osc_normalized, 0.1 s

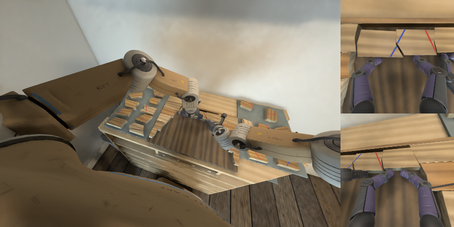R 547 -25 34, 74 21 -63, 11 -97 -20, 14, tips 0 -16 145, 0 14 146. L 532 103 38, 38 -3 -92, 12 -99 8, 71, tips 0 44 146, 0 -43 147. Base. Camera 86 33 606, 57 27 -78, 43 -90 0

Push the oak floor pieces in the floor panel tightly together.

[0.014, 0.003, -0.001, 0.000, 0.000, 0.000, 0.71, 0.000, 0.000, 0.000, 0.000, 0.000, 0.000, 0.015, 0.001, 0.000, 0.000, 0.000, 0.000, -0.13, 0.000, 0.000, 0.000, 0.000, 0.000, 0.000, 0.000, 0.000, 0.000]
